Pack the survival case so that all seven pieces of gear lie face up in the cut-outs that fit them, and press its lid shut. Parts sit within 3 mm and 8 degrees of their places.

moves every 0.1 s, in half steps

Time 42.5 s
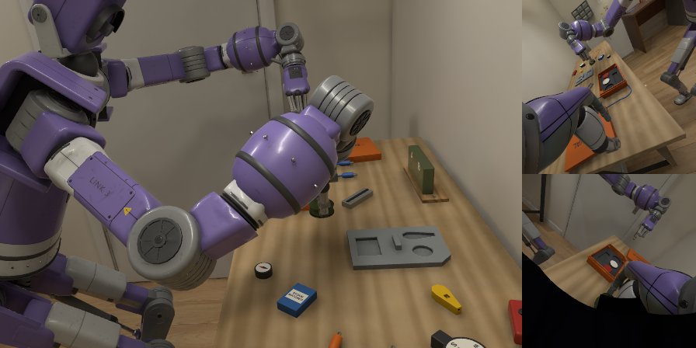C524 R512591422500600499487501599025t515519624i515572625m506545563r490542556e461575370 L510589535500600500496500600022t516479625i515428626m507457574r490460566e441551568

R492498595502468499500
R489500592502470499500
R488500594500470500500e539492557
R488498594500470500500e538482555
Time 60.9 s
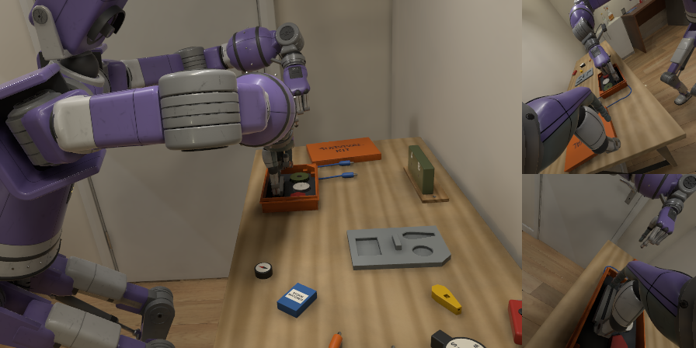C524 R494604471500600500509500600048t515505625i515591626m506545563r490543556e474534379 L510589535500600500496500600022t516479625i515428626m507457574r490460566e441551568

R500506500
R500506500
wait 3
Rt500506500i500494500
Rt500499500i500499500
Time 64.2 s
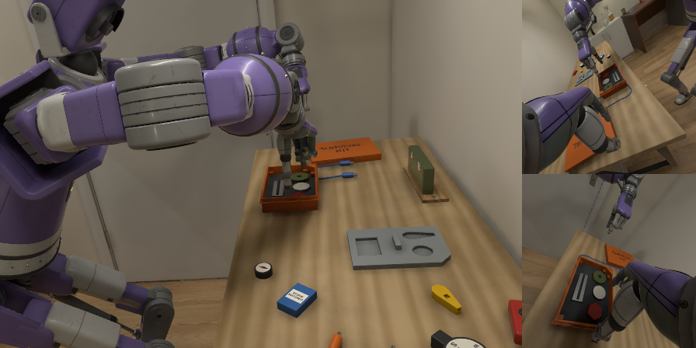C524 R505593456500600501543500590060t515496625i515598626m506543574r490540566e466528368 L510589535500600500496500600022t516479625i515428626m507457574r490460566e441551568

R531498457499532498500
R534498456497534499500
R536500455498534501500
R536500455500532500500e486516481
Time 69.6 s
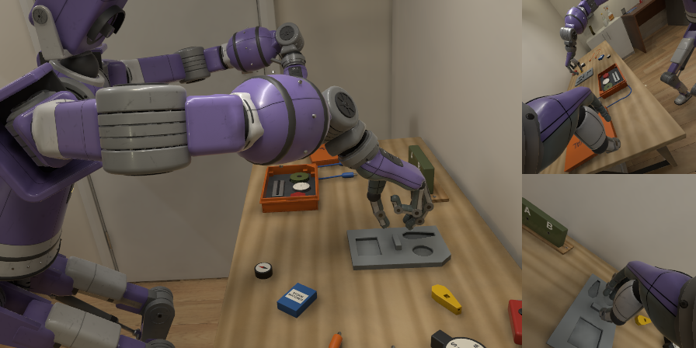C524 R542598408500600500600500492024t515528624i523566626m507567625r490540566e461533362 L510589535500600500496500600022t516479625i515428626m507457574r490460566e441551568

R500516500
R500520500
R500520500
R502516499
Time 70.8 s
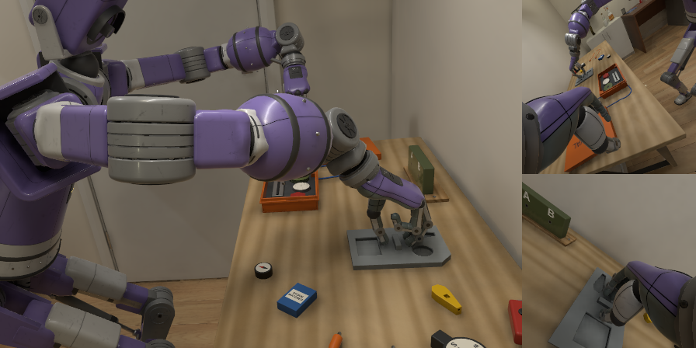C524 R542605408500600500600500492025t515527624i523566626m506566625r490540566e462536362 L510589535500600500496500600022t516479625i515428626m507457574r490460566e441551568

Ri500498500m500499500
R500502500t500504500i500494500m500495500
hold
Ri500494500m500495500
Rt500503500i500494500m500495500
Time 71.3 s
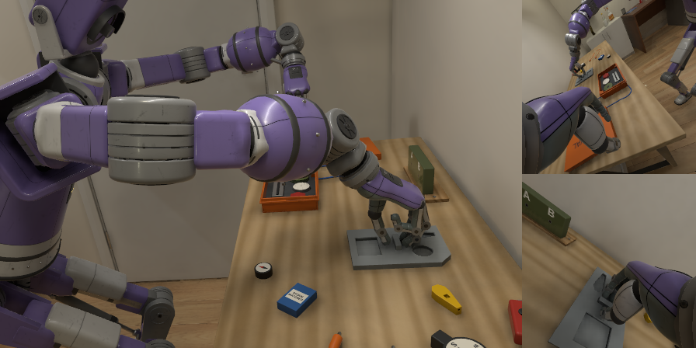C524 R542606408500600500600500492016t515530624i523560626m506562625r490540566e462536362 L510589535500600500496500600022t516479625i515428626m507457574r490460566e441551568

Rt500503500i500494500m500495500
Rt500503500i500494499m500495500
Rt500504500i500493499m500495500
Rt500499500i500499499m500495500
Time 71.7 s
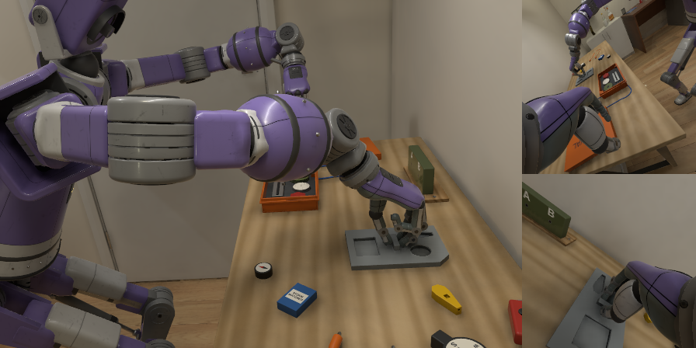C524 R542606408500600500600500492008t515532624i524555626m506556625r490540566e462536362 L510589535500600500496500600022t516479625i515428626m507457574r490460566e441551568

Rm500495500
Rt500508497i499496498m500497498
Rt501518495i498492498m499496497r500500497
Rt502523492i498490497m499494495
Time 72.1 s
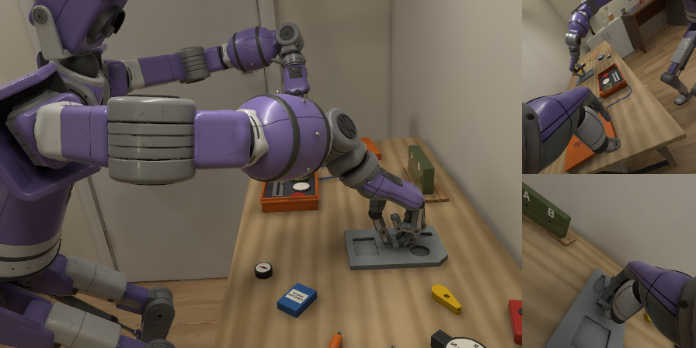C524 R542606408500600500600500492007t515532624i524554625m506554626r490540566e462536362 L510589535500600500496500600022t516479625i515428626m507457574r490460566e441551568

Rt502521493m499492495r500500497
Ri498489495m500491495r500500497
R499498498r500500497
R499496498
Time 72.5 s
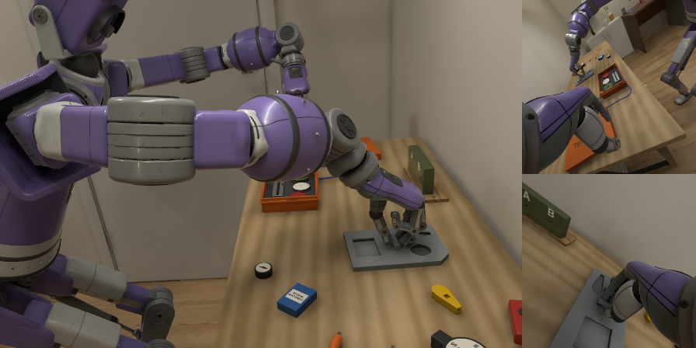C524 R542606408500600500600500492005t515534624i524553625m506554625r490540561e462536362 L510589535500600500496500600022t516479625i515428626m507457574r490460566e441551568

R500492500i497490496r500501497
R501490502
R501488502
R500488500t503520493r500501498
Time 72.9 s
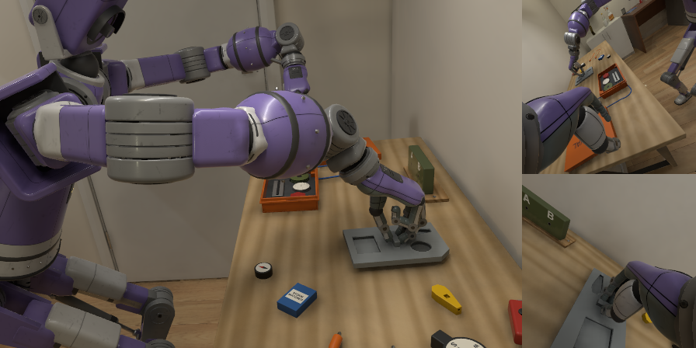C524 R542604408500600500600500492005t515534624i524553625m507554625r490541558e462535362 L510589535500600500496500600022t516479625i515428626m507457574r490460566e441551568

R500488500
R500490500
R500494500r499501499
R500496500
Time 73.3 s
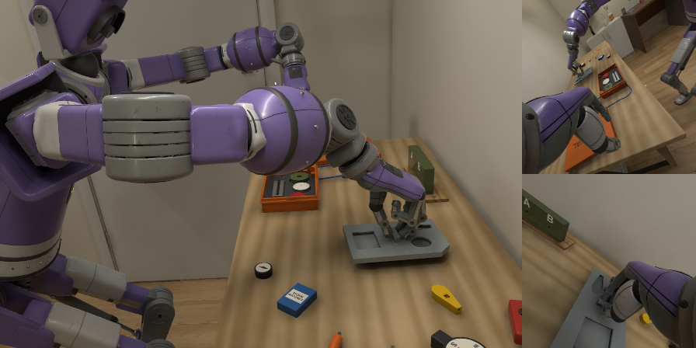C524 R542602408500600500600500492005t515534624i524553625m507554625r490542556e462535362 L510589535500600500496500600022t516479625i515428626m507457574r490460566e441551568

hold
hold
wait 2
R498496501
R499490503
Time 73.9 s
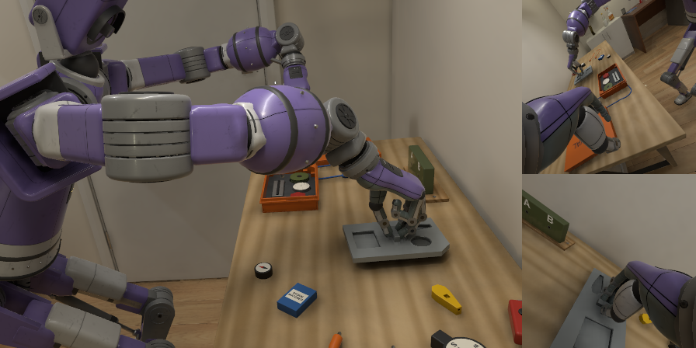C524 R542601408500600500600500492005t515534624i524553625m507554625r489543556e461535362 L510589535500600500496500600022t516479625i515428626m507457574r490460566e441551568

R499484504
R495476506501498502500t504520493m498492496
R494470508501496502500
R492472513500492500500e496482499
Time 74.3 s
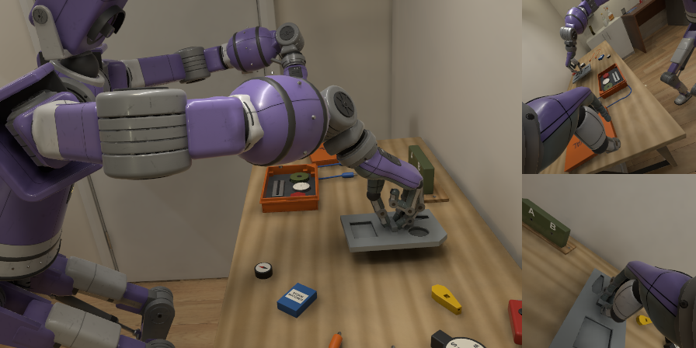C524 R541596409500600500600500493005t515534624i524553625m506554625r489543556e461533362 L510589535500600500496500600022t516479625i515428626m507457574r490460566e441551568

R489476518500488500500
R483482526500482500500
R480492531500476500500i497489495
R477496534501474502500
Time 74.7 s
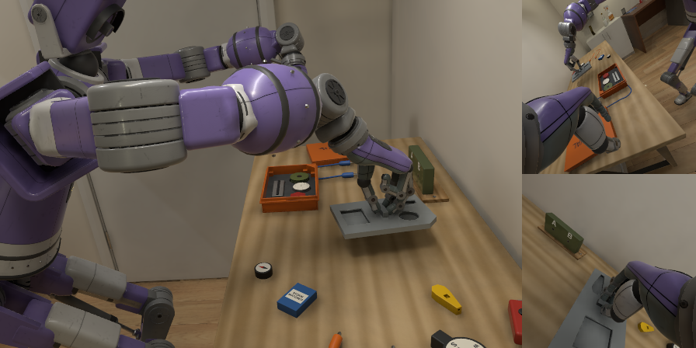C524 R538593415500600500600500506005t515534624i524553625m505554625r489543556e460531361 L510589535500600500496500600022t516479625i515428626m507457574r490460566e441551568

R476498537501474502500
R477498539502474499500
R477498539502474499500
R475498539501472502500
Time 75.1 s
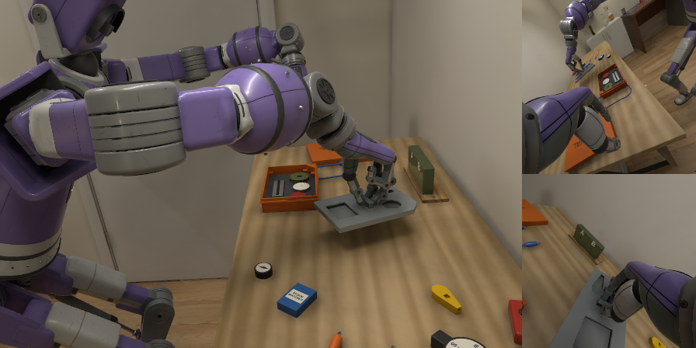C524 R533592423500600501597500526005t515534624i524553625m505554625r489543556e459532361 L510589535500600500496500600022t516479625i515428626m507457574r490460566e441551568

R477496539501472502500
R477496539503474501500e501492502
R473498540502474499500
R472498538500474500500i496488495m500492497
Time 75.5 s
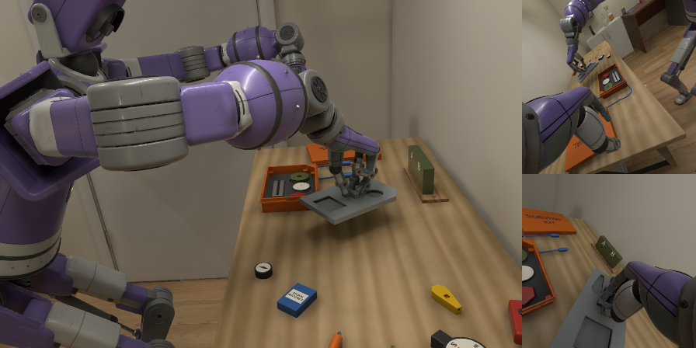C524 R527592432499600501589500545005t515534624i524553625m505554625r489543556e460531361 L510589535500600500496500600022t516479625i515428626m507457574r490460566e441551568

R474498537501472502500
R476498537503474501500
R476500537502474499500
R474500537500472500500
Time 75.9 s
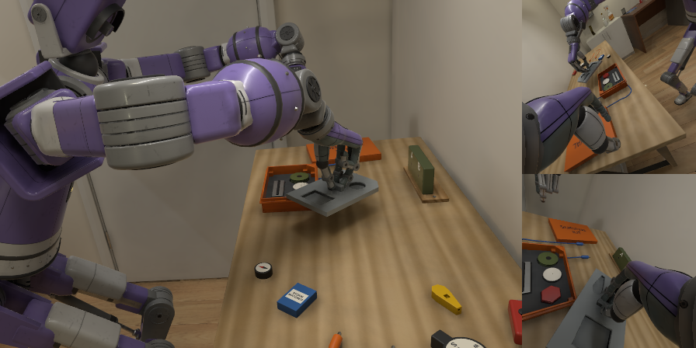C524 R522591439499600501580500560005t515534624i523553625m505554626r489543556e462531363 L510589535500600500496500600022t516479625i515428626m507457574r490460566e441551568

R475498539501474502500
R475498539501474502500e511494513
R475498539501472502500
R475498539503474501500
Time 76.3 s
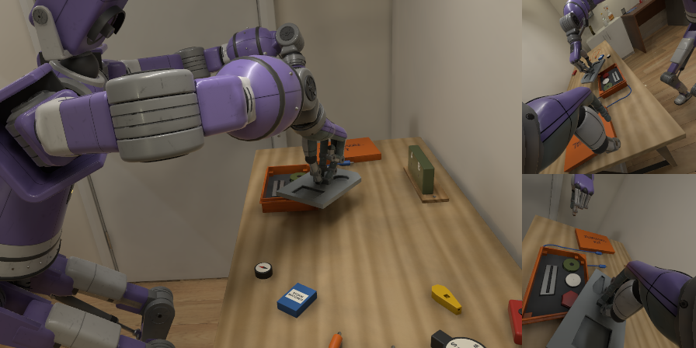C524 R516591448498600501564501577005t515534624i523553625m505554626r489543556e464530366 L510589535500600500496500600022t516479625i515428626m507457574r490460566e441552568

R477498539502474499500
R477500539500474500500
R477500539501472502500
R474498537503472501500e515498521
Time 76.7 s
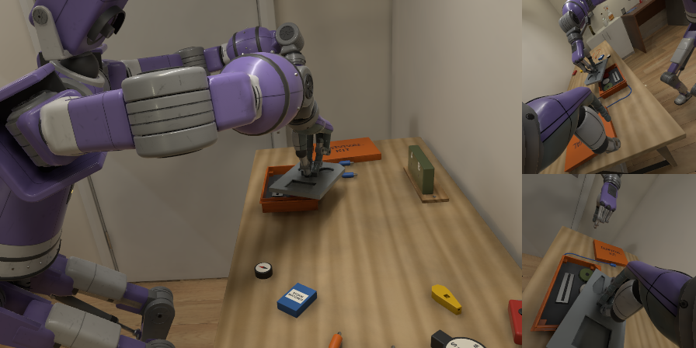C524 R511591457497600501547501588005t515534624i523553625m505554626r489543556e468531370 L510589535500600500496500600022t516479625i515428626m507457574r490460566e441551568

R472498538503474501500
R474498537500474500500
R476500537500474500500
R479502534501476502500
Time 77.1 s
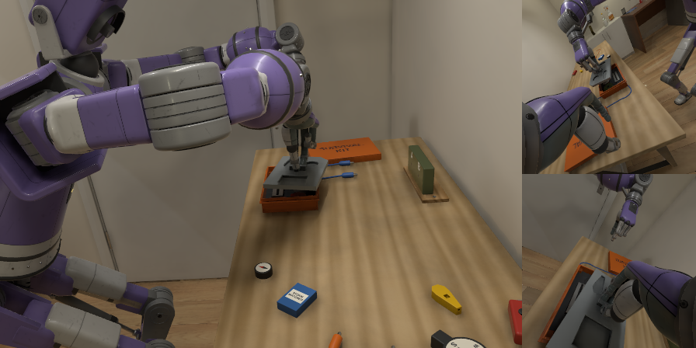C524 R505591465497600501529500596005t515534624i523553625m505554626r489543556e471531375 L510589535500600500496500600022t516479625i515428626m507457574r490460566e441551568

R480506529501480502500
R484512522502488499500
R489514518502492499500
R493516511
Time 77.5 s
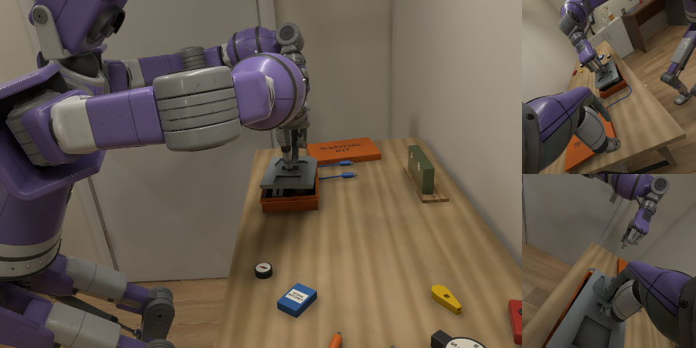C524 R502593471496600501518500598005t515534624i523553625m505554626r489543556e474533378 L510589535500600500496500600022t516479625i515428626m507457574r490460566e441551568

R497514505
R499514503t502520493m500493496
R500510500
hold
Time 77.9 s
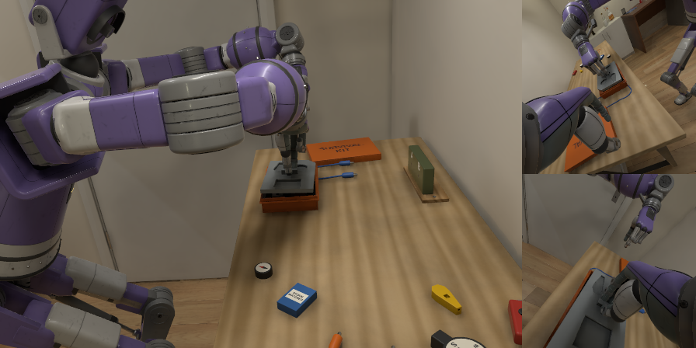C524 R501596471496600501517499598005t515534624i523553625m506554625r489543556e474534379 L510589535500600500496500600022t516479625i515428626m507457574r490460566e441551568

hold
hold
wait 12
R500500500500498500500
R498502501e500494500
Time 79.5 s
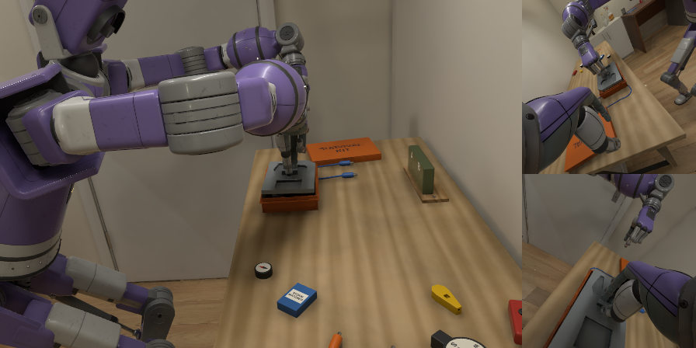C524 R501596471496600501517499599005t515534624i523553625m506554625r489543556e474535379 L510589535500600500496500600022t516479625i515428626m507457574r490460566e441551568

R498504501501498497500
R500502500501496497500
R499504498502496499500
R500502500502498499500
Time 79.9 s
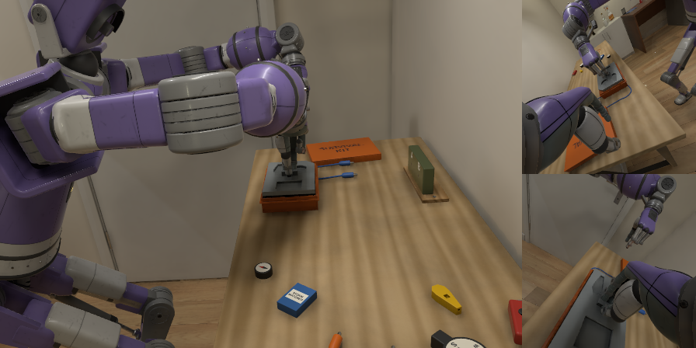C524 R501597471497600502515498599005t515534624i523553625m506554625r489543556e474535379 L510589535500600500496500600022t516479625i515428626m507457574r490460566e441551568

hold
R499500498
hold
hold
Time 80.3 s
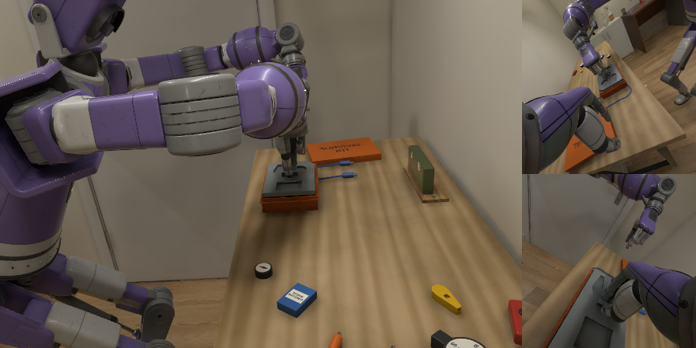C524 R501597471498600503514498599005t515534624i523553625m506554625r489543556e474535378 L510589535500600500496500600022t516479625i515428626m507457574r490460566e441551568

hold
Rt503519493i498487494m500493497
hold
hold
hold
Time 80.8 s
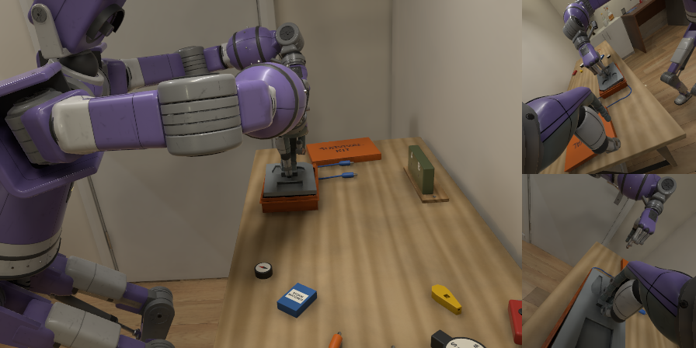C524 R501597471497600503514498599005t515533624i525552625m507554626r489543556e474535378 L510589535500600500496500600022t516479625i515428626m507457574r490460566e441551568

R500502500
R500504500
R500504500
R500506500
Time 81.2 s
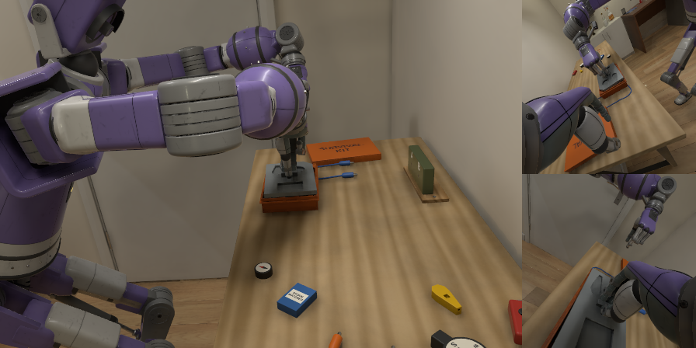C524 R501597471498600503514498599005t515533624i525552625m507554626r489543556e474535378 L510589535500600500496500600022t516479625i515428626m507457574r490460566e441551568

R501508502
R501512502
R500516500
R500518500t504520494m499494497
R500520500
Rt502521493i496492497m499491495
hold
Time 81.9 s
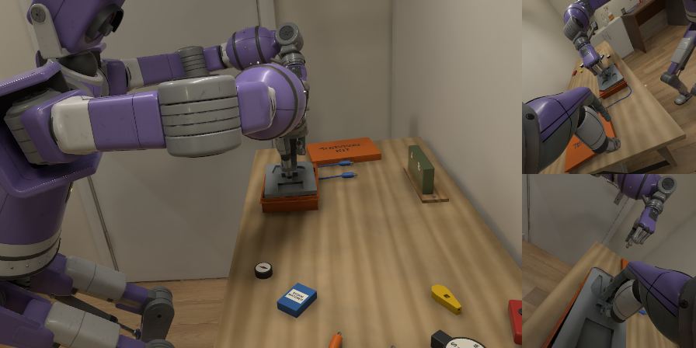C524 R501597471498600503515498599005t515533624i525551625m506554625r489543556e474535379 L509589535500600500496500600022t516479625i515428626m507457574r490460566e441551568

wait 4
R502518499
R502516499
R502512499
R502508499
R502504499
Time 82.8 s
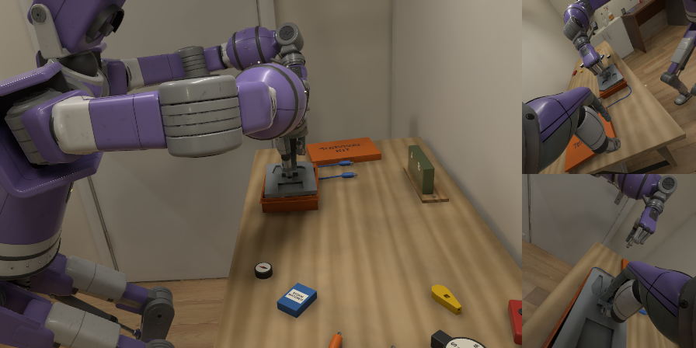C524 R501597471498600502514498599005t514533624i523552625m507554625r489543556e474535379 L509589535500600500496500600022t516479625i515428626m507457574r490460566e441551568

R502500499
R500498500 L500500500
R500498500
hold
hold
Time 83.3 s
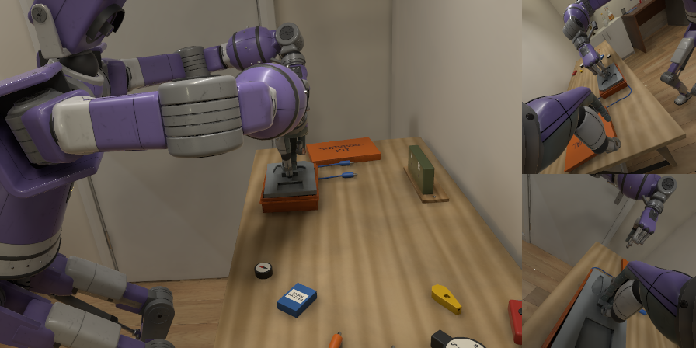C524 R501597471497600503514498599005t514534624i523553625m507554625r489543556e474535378 L510589535500600500496500600022t516479625i515428626m507457574r490460566e441551568

hold
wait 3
Rt504530487i497485493m498486492
Rt506539480i496480490m498482489
R500498500500502500500
